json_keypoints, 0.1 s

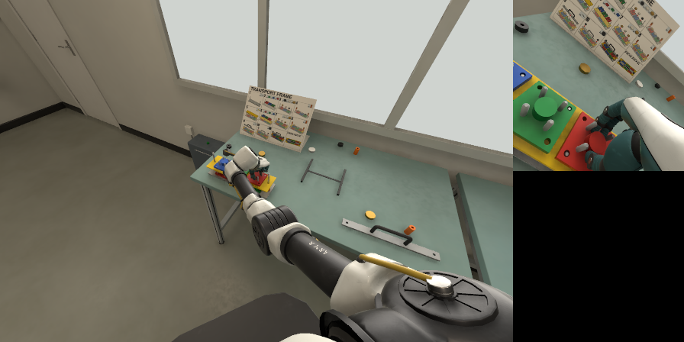R 649 -266 903, 1 -1 -100, 64 -77 1, 24, tips 15 28 124, 23 66 125, 6 66 124, -10 43 56, -22 41 51. Base. Head -22 45. Camera 69 -33 1558, 65 -26 -71, -37 -93 0
{"arm": {"points": [647.2, -264.9, 1023.0, 634.6, -248.9, 902.7, 662.6, -282.2, 903.3], "thumb": [15.3, 27.8, 123.8], "index": [23.0, 66.5, 124.7], "middle": [6.3, 66.1, 124.4], "ring": [-10.4, 43.3, 56.2], "little": [-21.8, 41.4, 50.9]}, "base": [0.0, 0.0, 0.000], "head": [-0.383, 0.786]}

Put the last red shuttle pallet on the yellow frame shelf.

{"arm": {"points": [646.5, -265.1, 1023.0, 632.7, -247.6, 902.7, 663.2, -283.9, 903.3], "thumb": [15.3, 24.7, 123.9], "index": [23.0, 69.5, 124.8], "middle": [5.7, 69.1, 124.4], "ring": [-10.6, 43.6, 56.1], "little": [-21.3, 41.2, 51.4]}, "base": [0.0, 0.1, 0.000]}
